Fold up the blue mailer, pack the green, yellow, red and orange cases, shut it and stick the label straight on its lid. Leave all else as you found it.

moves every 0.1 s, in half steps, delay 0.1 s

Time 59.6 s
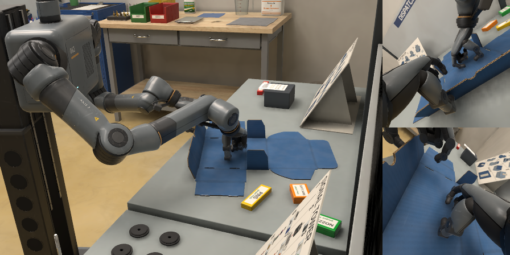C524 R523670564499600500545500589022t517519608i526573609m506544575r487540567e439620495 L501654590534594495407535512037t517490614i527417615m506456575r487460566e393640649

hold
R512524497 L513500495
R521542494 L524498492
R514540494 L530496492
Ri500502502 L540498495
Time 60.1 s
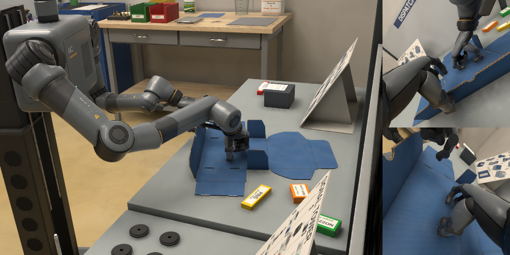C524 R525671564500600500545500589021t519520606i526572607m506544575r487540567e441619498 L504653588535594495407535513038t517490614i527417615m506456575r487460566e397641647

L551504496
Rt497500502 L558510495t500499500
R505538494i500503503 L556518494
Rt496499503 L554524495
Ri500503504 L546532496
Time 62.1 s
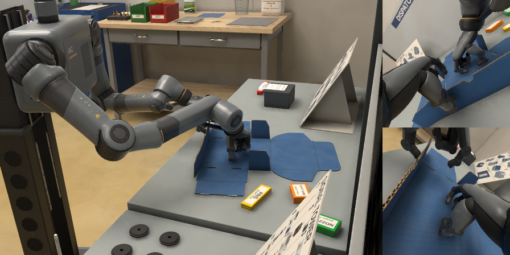C524 R526671564500600501545499589021t516520607i526572609m506544575r487540567e441619498 L509653588535594495407535513038t519491616i527417615m506456575r487460566e403642645

L459492507t498499498
R498542495 L463484507
Rt503495504i501509504 L480490504
hold
L507504499
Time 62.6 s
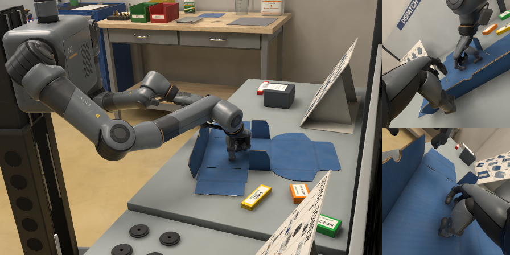C524 R527671564500600501545499590021t517520607i526572609m506544575r487540567e441619498 L499649589535594495407535512037t517490614i527417615m506456575r487460566e394641648

R496542494
Ri501510504
Rt503494504
hold
hold
L507504499
Rt503493504
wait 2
Ri501510503 L530522497502504501500e522498509
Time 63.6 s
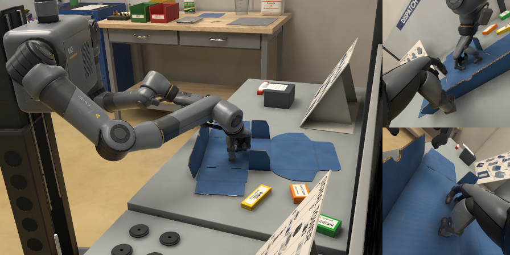C524 R527671564500600501544499590022t517520607i526573609m506544575r487540567e441619498 L500649589535594495407535512037t517490614i527417615m506456575r487460566e394641648

R497540496t503493504 L552534494501510503500e539498510
R497540496 L559522493499508502500e547500500
Ri501509504 L557506492
Rt502493504 L558502490
L558506490
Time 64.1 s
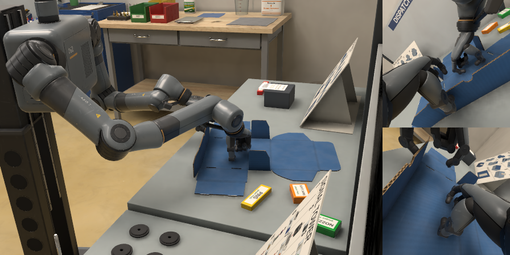C524 R527671564500600501545499589023t518520607i526574609m506544575r487540567e441619498 L511653587534594494408535517038t517491614i527417615m506456575r487460566e404641648

Ri501508504 L557516492t500499499
L554526493
Rt501493504 L547534494
Ri500507504 L541540493
L536546495t500497499
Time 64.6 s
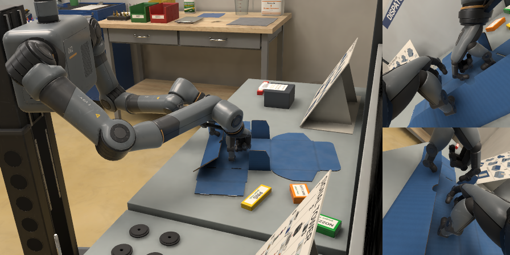C524 R527670564501600501545499589023t518520608i527575609m506544575r487540567e442619498 L523657585534594494408534517040t516493613i527417615m506456575r487460566e414641643

Rt501493503 L535558497t501496500
Ri500504503 L532564498t502496502
R500544496i500502503 L530568499t503498504
Rt503496502 L527568500t504500505
R516512499501500503500i500501502 L516512499501500503500t505499504i500502498 B500500500
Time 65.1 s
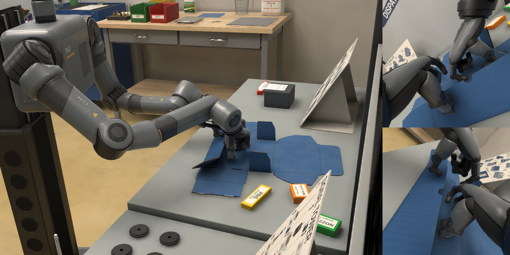C524 R526670564501600501545499589027t516517608i527577610m506544575r487540567e441619498 L525659584533594493408534518034t514487608i527417615m506456575r487460566e417640642

Rt503497501i500500502
Rt502499500i500500501 Lt505500503
Rt500502500i500499501
Rt499503499i500498500 Lt504500503
Rt499503499
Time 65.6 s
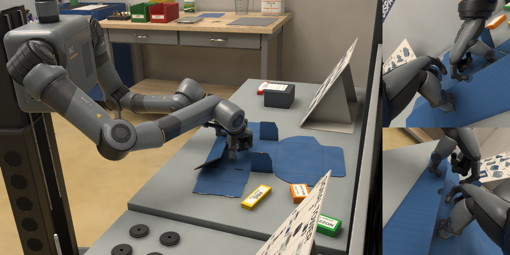C524 R528670564501600502545498589028t519515609i527576611m506544575r487540567e442619498 L527658584531595494407532519032t518486611i527419613m506456575r487460566e418640642

R501514498t499503499i500498500 L504516497t503502503
Ri500498500 L494504499498506495500t502502503
Rt499502500i500498500 L481490502497514492500
R499516497497500501500t499502500i500498500 L468484507499512493500t501502501
R498520495 L459482511500506496500t500502500
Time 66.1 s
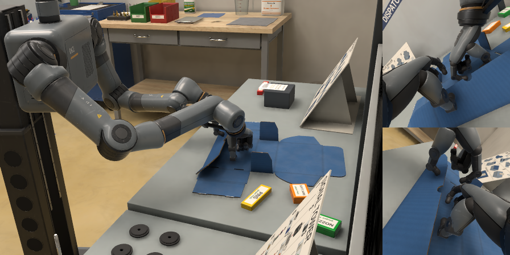C524 R528670565500600502545498589024t518519607i526574609m506544575r487540567e442619498 L525656585534594490410535524034t520488613i527419613m506456575r487460566e416640645

R498524495t499502500i500498500 L454490513t499501499
R498526495 L454496513t498500499
R500528496i500497501 L452494512t498500499
R500526496 L451490514t498499499
L467492508t499499499
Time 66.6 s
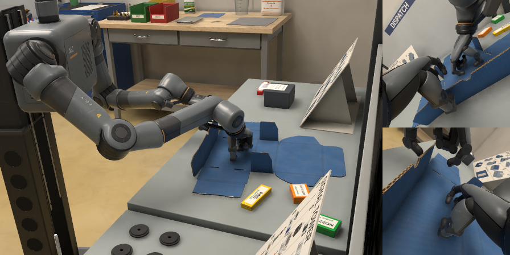C524 R528671565501600502546498589023t518519606i526573608m506544575r487540567e442619498 L511652588535593490411537525035t518489612i527419613m506456575r487460566e405640651

hold
L503504499
Rt499502502
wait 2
Rt499502501
hold
L503502499
Ri500499502
hold
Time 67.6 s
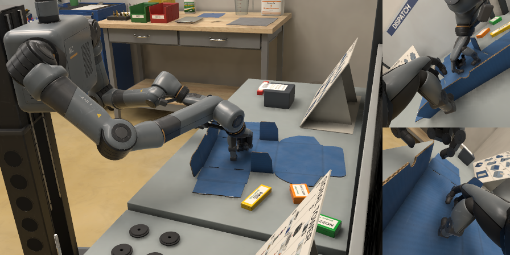C524 R528671565501600502545498589022t517520607i526573609m506544575r487540567e442619498 L507651589535593490410537525034t517488611i527419613m506456575r487460566e400639652

hold
R498528495 L498502523501500503500t500502502i500498502
L491502551502500505500e482480542
R498530495 L483502576501500507500i500499502
L480502592500500509500
Ri500500502 L477506598502500510500
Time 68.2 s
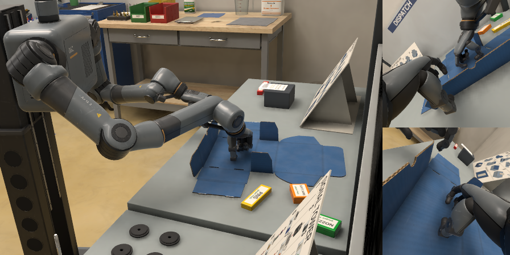C524 R528671565501600502545498589022t517520607i526573609m506544575r487540567e442618498 L505651599532594491409534525037t517490613i527417615m506456575r487460566e396635660

L479514594503502508500
L483536576503502508500
L490556553
L498558528503498504500
Rt500501502 L505548509
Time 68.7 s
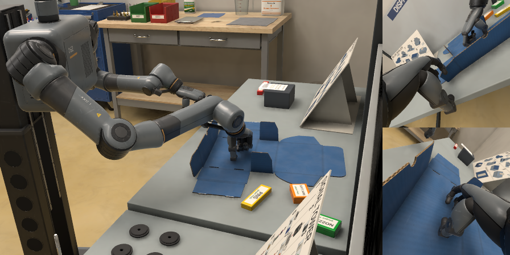C524 R528671565501600502546498589022t517520607i526573609m506544575r487540567e442618498 L498658621526596491408528527037t517490613i527417615m506456575r487460566e384625673

L524528496
L541512489
Ri500501502 L544504488
Rt500500502 L541504489
L541502489
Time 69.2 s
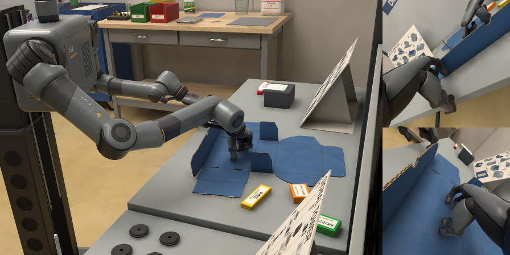C524 R528671565501600502545498589022t517520607i526573609m506544575r487540567e442618498 L504664621526596493407527526037t517490613i527418615m506456575r487460566e389628670

L541502484
L539500474501500503500
L536500466500500504500
L529496458502500510500i500498500
L518494453503500512500
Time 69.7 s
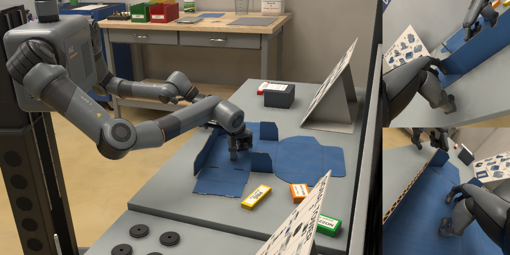C524 R528671565501600502545498589022t517520607i526573609m506544575r487540567e442618499 L514664615524597493407525526036t517490613i527419615m506456575r487460566e401632667

L508494455503500512500
Ri500502503 L499496455505500513500
L494496457505502513500
L492496461504502515500
Rt500499502 L497498461504500515500
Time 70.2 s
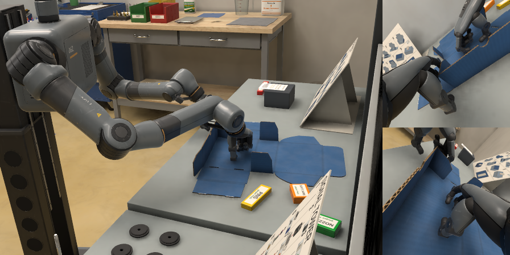C524 R528671565501600502545498589022t517520607i526573609m506544575r487540567e442618499 L514662603513599496405513527037t517490613i527417615m506456575r487460566e411634661

L503498461503500512500e537500483
L503500470
Rt502500502 L502502481501502503500m500500499
Ri500506503 L503502488i500501500m500500499
Ri501507503 L504502491502500501500
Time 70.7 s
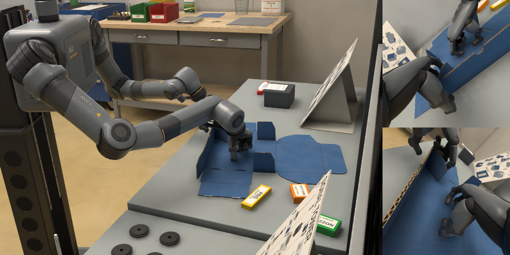C524 R528671564501600501545499589021t516520607i526570609m506544575r487540567e442618498 L513661597504600498404505527037t517490613i527417615m506456575r487460566e417634658

Rt503500503i501508503
hold
Rt503499503i501509503 Lt500497496i500503496
Lt500495495i500505494
Ri501508503 Lt500495495
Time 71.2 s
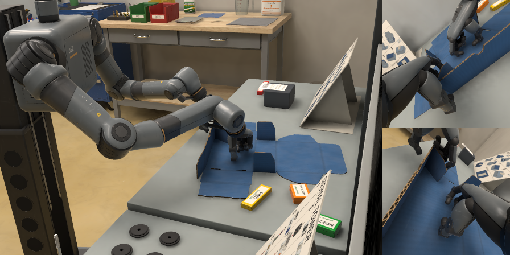C524 R528671564501600501545499589021t517520607i526572609m506544575r487540567e442618498 L513661597504600498404504527032t517487610i527421612m506457575r487460566e418634658

Rt502498503i501508503 Lt500496497i500504497
R497530501 Lt500496499i500504499
Lt500495500i500499500
Lt500495500
hold
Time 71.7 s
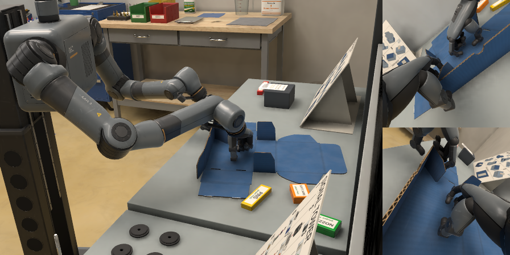C524 R528671564501600501545499589022t518520607i526573609m506544575r487540567e442618498 L513661597504600498404504527024t517480608i527423609m506457575r487460566e418634658

hold
Lt500499500
Rt501499503 Lt500499500
Lt500499500
Lt500501499i500503499
Lt500493498i499511497m500500498r500500498
Lt501484495i498519493m500500497r500500497
Lt502479492i498521490r500500497
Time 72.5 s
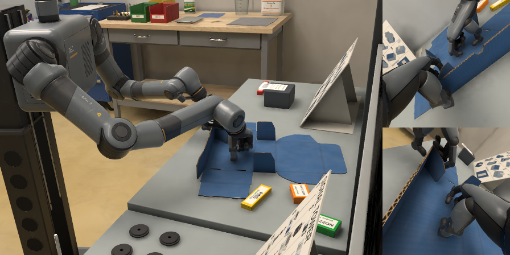C524 R528671564501600501545499589023t518519607i526573609m506544575r487540567e442618498 L513661597504600498404504527016t518475607i526428608m506457575r487460565e418634658

Lt502483494i499514494m500500497r500500497
Lt503478491i499510498m500500497r500500497
Rt501500502 Lt503477490i499505501r500500497
Lt503476489i499506501m500501497r500500497
Lt503477488i499506500m500501497
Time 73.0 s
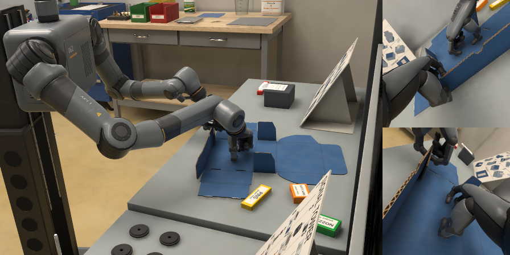C524 R529670564501600501545499589024t517519607i526574609m506544575r487540567e442618498 L512662598503600498404503527001t518467606i525446603m506454575r487460561e418634658

Ri500505503 Lt503477487i499506498m500501497r500499497
hold
Lt503478486i499507496m500501496
Lr500499499
Rt502501502i500504504
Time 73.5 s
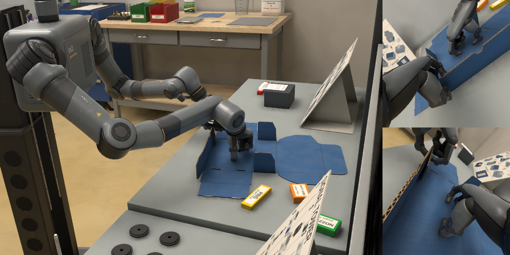C524 R529670564501600501545498589024t517519607i526574609m506544575r487540567e442618498 L512661598503600498404503527000t518466607i525446605m506452576r487459557e418634658

Lr500498499
Ri500504503 Lt503478486
Rt502502501
Ri500504503 L505504498500500500500i499506497
hold
Rt502503501 Lm500501496
Ri500503503 Lm500500497
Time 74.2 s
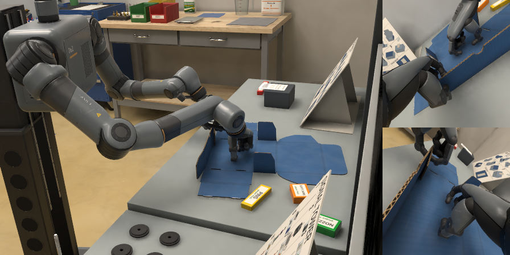C524 R529670564501600502545498589024t517519607i526574609m506544575r487540567e442618498 L512661598502600497403502526000t518465607i525445605m506452573r486457556e418634658

L504504500500500500500t503479485
Lm500500497
Rt502503501 Lt504473483i499513495m500500497
Ri500502503
hold
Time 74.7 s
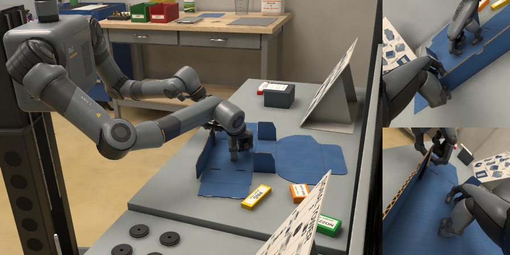C524 R529670564501600502545498589023t517519607i526574609m506544575r487540567e442618498 L511661598501600497403502525000t518464607i525445605m506450570r486457556e417634658

L507506499t504474481i499514493
hold
Lt502481489i499509496m500501499
Rt502502500i500502502 Lt501495498i500502499
Lt500501500i500499500m500500499
Ri500501502 Lt500501500i500498500m500499500
Lt500502500i500497501m500500501
Ri500501503 Lt500502500i500497500m500500501
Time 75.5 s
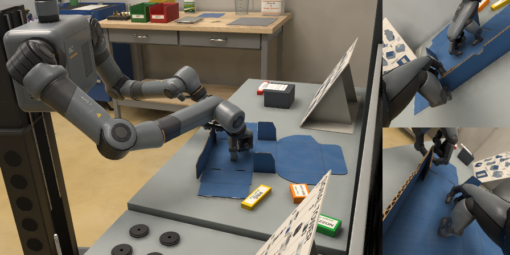C524 R529671564501600502545498589022t518520606i526574609m506544575r487540567e442618498 L512661597502600497403502526003t517466608i525444606m506450569r486457556e417634658

Rt501501501 Lt500508500i501492501m500502501r500501502
Lt500513499i501485501m500504503r500502506
Lt500520498i502478501m500505504r500503506
Lt500517503i502473507r500502507
Rt500501501 Lt500511505i501486508m500502502r500501505
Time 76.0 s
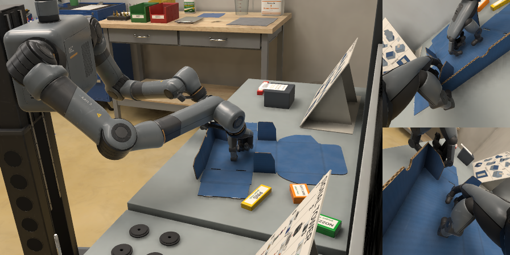C524 R529671564501600502545498589022t518520606i526573609m506544575r487540567e442618498 L512661598502600497403503526027t518483607i527423608m506454573r487459562e417634658

Lt499505505i500496507
Lt500501503r500500502
Lt500500502i500503502
hold
Li500502501
Rt500501502 L507502503
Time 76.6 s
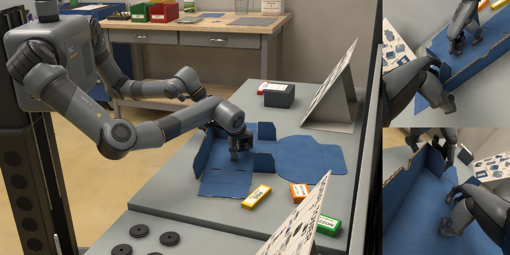C524 R529671564501600502546498589022t518520606i526573609m506544575r487540567e442618498 L512661598502600497403503526038t517490614i527415618m506456575r487460567e417634658

Ri500501504 L517496515504504502500
Rt499501502 L525492526505504504500
L527490531i500500499
Rt499501501i500502503 L522490533i500501497
L514484531
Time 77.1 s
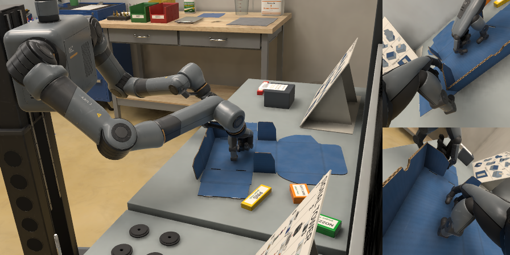C524 R529670565501600502546498589022t518519607i526572609m506544575r487540567e442618498 L516660602500600499404500528038t517490614i527416618m506456575r487460567e421632660

L508472529
L506448521
L506436514
L505460507
Ri500503502
